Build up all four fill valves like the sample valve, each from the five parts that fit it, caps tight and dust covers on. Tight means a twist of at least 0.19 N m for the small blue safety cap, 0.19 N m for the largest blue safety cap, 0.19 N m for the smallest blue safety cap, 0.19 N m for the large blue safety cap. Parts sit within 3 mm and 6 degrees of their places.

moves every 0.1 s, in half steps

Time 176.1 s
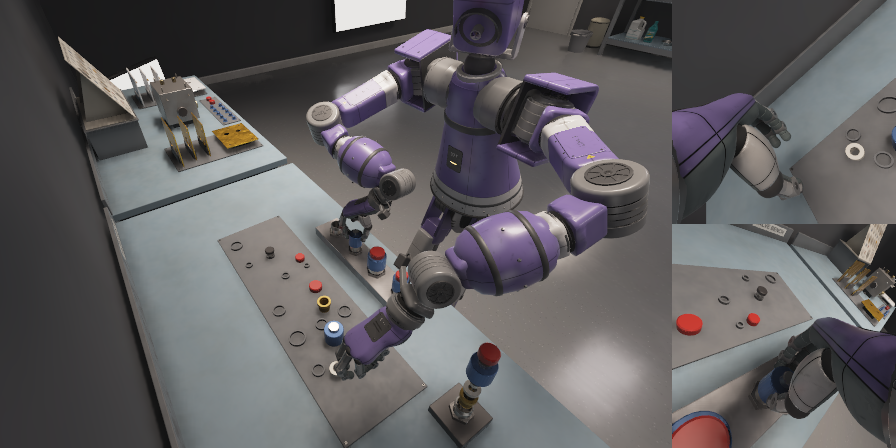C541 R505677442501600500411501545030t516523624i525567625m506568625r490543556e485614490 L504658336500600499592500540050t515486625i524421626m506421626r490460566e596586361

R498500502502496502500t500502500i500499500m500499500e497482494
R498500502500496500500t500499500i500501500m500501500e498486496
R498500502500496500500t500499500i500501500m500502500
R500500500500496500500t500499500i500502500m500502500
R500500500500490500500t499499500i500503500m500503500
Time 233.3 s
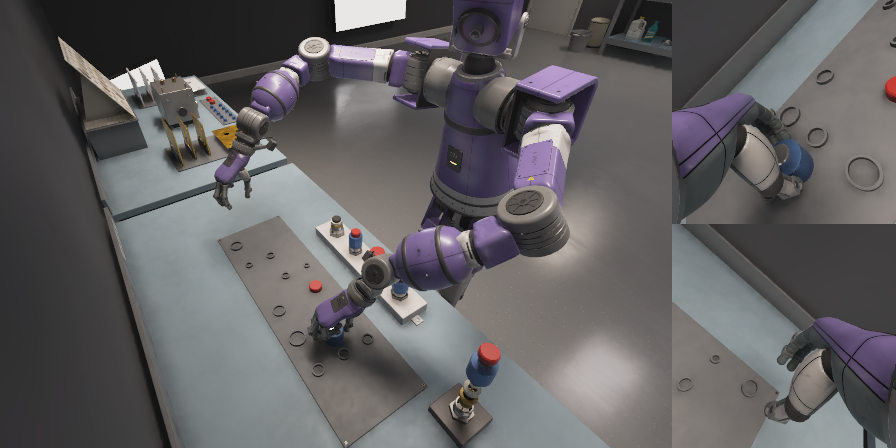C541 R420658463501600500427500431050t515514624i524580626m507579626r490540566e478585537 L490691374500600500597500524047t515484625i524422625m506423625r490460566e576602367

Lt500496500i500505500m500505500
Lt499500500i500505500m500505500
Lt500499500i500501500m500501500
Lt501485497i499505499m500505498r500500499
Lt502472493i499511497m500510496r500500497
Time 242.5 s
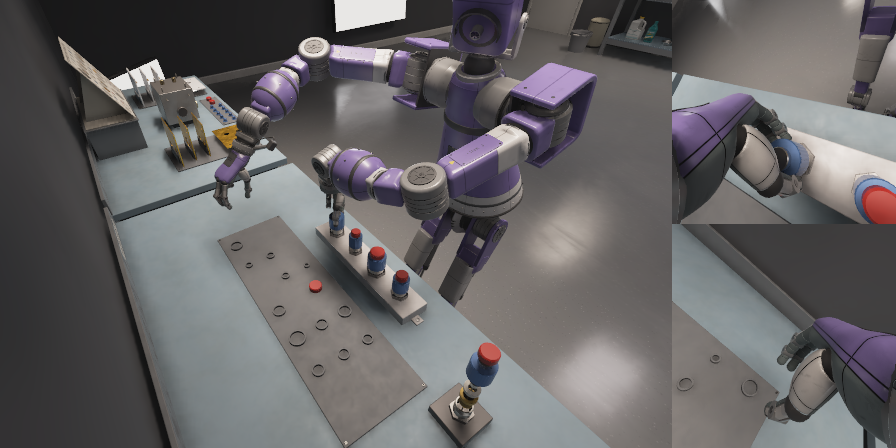C541 R420658463501600500427500431050t515514624i524580626m507579626r490540566e478585537 L492679464496594466489466407044t515483624i524425625m506424625r490458556e539614406

L506500497498616500500e487512537
L506500495498618500500
L506500495498618500500
L503500494498616500500e489498531
L501500494498600500500
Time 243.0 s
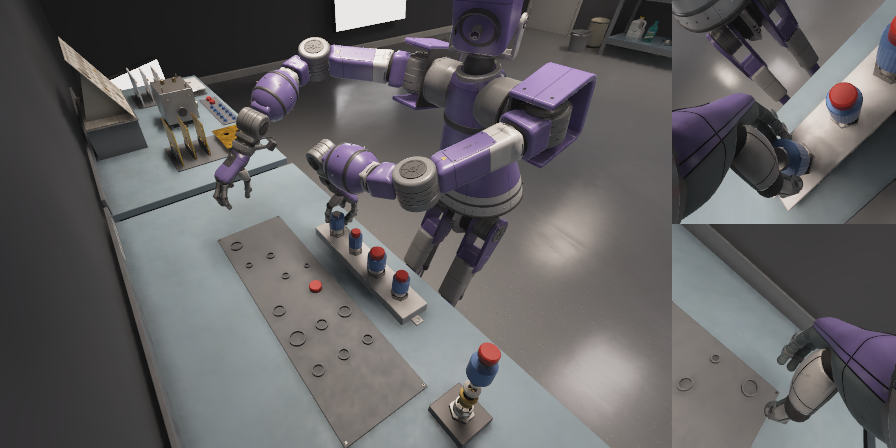C541 R420658463501600500427500431050t515514624i524580626m507579626r490540566e478585537 L493679463468594492409467474044t515483624i524425625m506425625r490458556e536615414

L502500496498578500500
L500500498498546502500
L500500500498518502500
hold
hold
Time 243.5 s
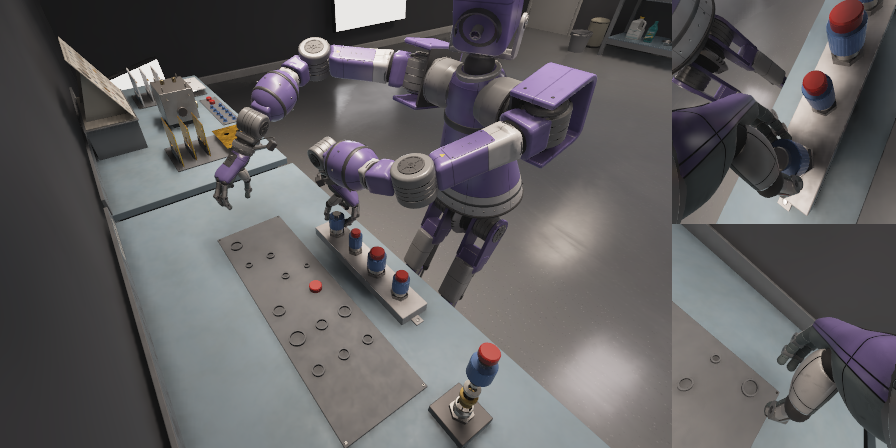C541 R420658463501600500427500431050t515514624i524580626m507579626r490540566e478585537 L493679463466594501406466501044t516483624i524425625m506425625r490458556e535614416

L500500500498498502500t499491499i499505500m500503500r500499500
L500500500498496502500t500497500i500502500m500501500r500499500
L500500500500494500500t500501500i500499500m500499500r500501500
L500500502500490500500t500501500r500501500
L500500502500468502500t500501500i500498500m500498500
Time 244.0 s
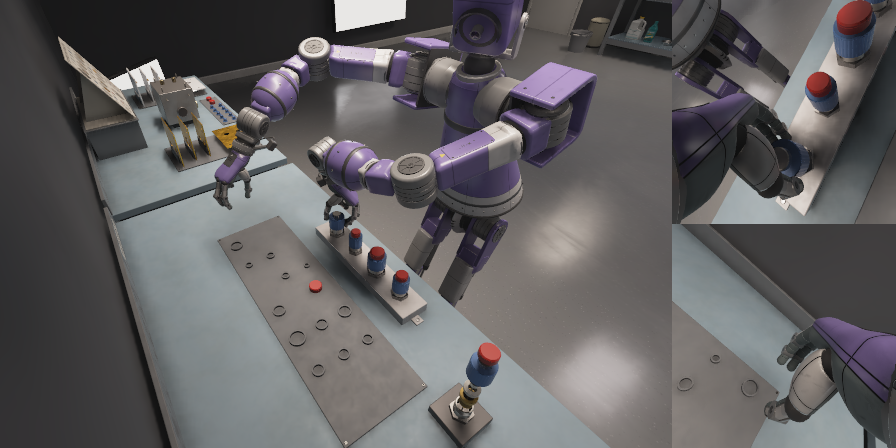C541 R420658463501600500427500431050t515514624i524580626m507579626r490540566e478585537 L493679463466594497406466494048t515486624i524424625m506423625r490458556e535614416

L498500504500440502500t500502500i500497500m500498500
L498500504500412500500t501503500i500496500m500496500
L496500504500398500500m500497500
L496500504500392500500t500501500i500497500r500501504
L494500505500390502500m500499500r500501505
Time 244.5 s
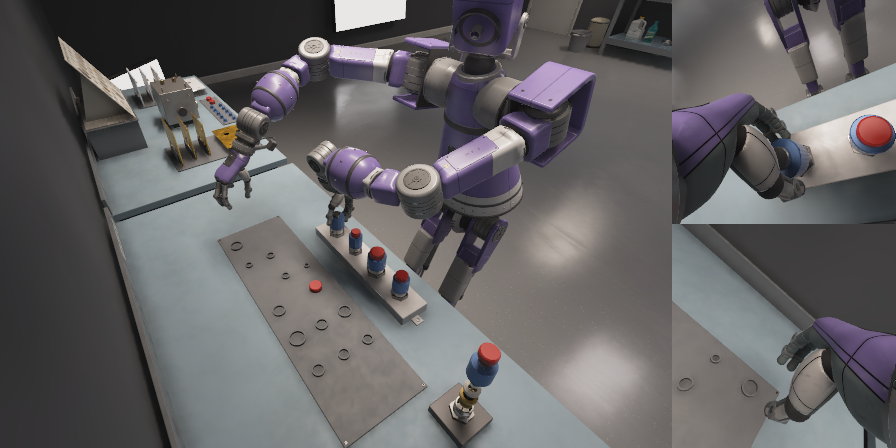C541 R420658463501600500427500431050t515514624i524580626m507579626r490540566e478585537 L492679464480594472445466424055t516489624i524419625m506419625r490459558e538619413

L494500503500388502500i499499500r500500506
L494500501500390500500r500501506
L494500501500390500500e518512472
L494500501500388500500
L494500499502390502500r500500501
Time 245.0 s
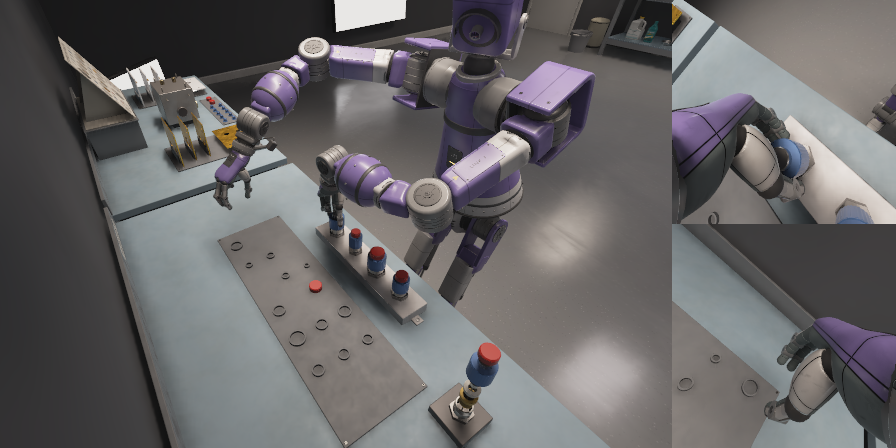C541 R420659463501600500427500431050t515514624i524580626m507579626r490540566e478585537 L492679464514594468536465414055t516488624i523418625m506419625r490460565e543623406

L494500497502390502500
L495500494500390500500
L497502494500390500500
L498500496500388500500e509518507
L499500494500388500500
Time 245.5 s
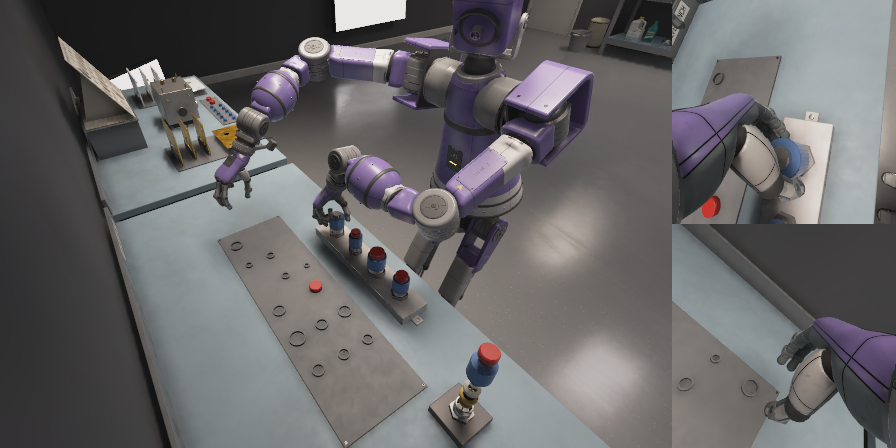C541 R420658463501600500427500431050t515514624i524580626m507579626r490540566e478585537 L492679463534594495593465488055t516488624i523418625m506419625r490460566e547629404

L499500494500388500500
L502502496500392500500
L504500496498390500500e495514531
L506500495498390500500e480482518
L506500495498390500500e469460511
